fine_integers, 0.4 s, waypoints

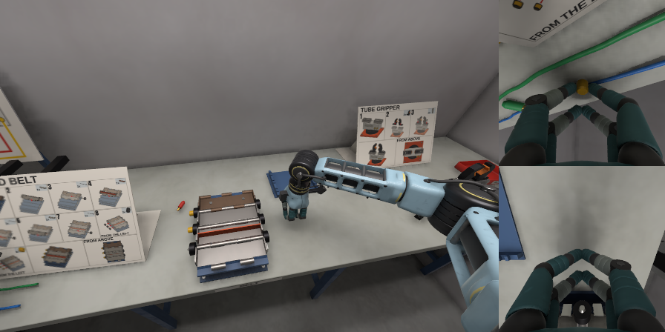R 464 -214 62, 0 0 -100, -100 0 0, 0, tips 19 -5 130, 19 6 131, -19 6 130, -19 -5 131. L 344 679 24, -33 18 -93, -50 -87 0, 14, tips 18 16 131, 19 -15 132, -19 -7 129, -19 7 129. Base. Camera 137 -12 594, 74 -12 -66, -16 -99 0
46418,-21427,6235,22204,-22196,23,0,1869,-545,13047,1857,575,13071,-1857,579,13048,-1857,-538,13077,34350,67928,2366,-28941,7689,5611,1403,1819,1555,13090,1857,-1469,13154,-1857,-666,12898,-1857,690,12875,0,0,0

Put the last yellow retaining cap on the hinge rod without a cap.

46416,-21425,6238,22208,-22200,16,0,1869,177,12728,1857,-624,12472,-1857,-633,12439,-1857,675,12468,34350,67961,2538,-28942,7689,5612,2331,1819,1955,13090,1857,-1970,13062,-1857,-1523,12992,-1857,1491,12968,1,-16,0
